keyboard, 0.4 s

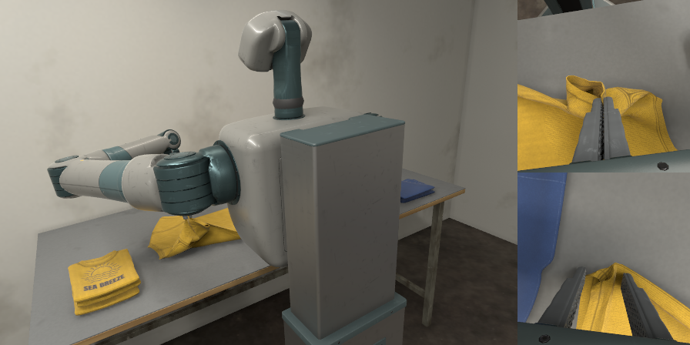R 2 641 1151, 0 100 0, -87 0 -49, 50. L -285 532 1090, 18 93 -33, -87 0 -49, 2. Base. Camera 665, -3 34 94, 100 8 0

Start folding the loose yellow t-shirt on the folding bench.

R> f8 L> x2
